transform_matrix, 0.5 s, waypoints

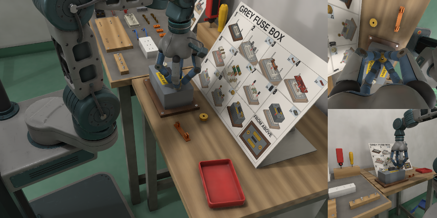R 426 -108 109, 0 0 -100, -78 62 0, 20, tips 0 -19 156, 20 0 157, 0 20 156, -20 0 157. Base. Camera 29 -737 633, 37 66 -65, 87 -49 0
matrix: -0.624 -0.781 -0.001 0.426 -0.781 0.624 -0.002 -0.108 0.002 0.000 -1.000 0.109; gripper: 0.020; thumb: 0.000 -0.019 0.156; index: 0.020 0.000 0.157; middle: 0.000 0.020 0.156; ring: -0.020 0.000 0.157
base: 0.000 0.000 0.000

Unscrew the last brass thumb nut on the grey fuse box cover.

matrix: -0.970 0.245 0.001 0.426 0.245 0.970 -0.002 -0.108 -0.001 -0.002 -1.000 0.114; gripper: 0.029; thumb: 0.000 -0.024 0.157; index: 0.023 0.000 0.157; middle: 0.000 0.024 0.158; ring: -0.023 0.000 0.157
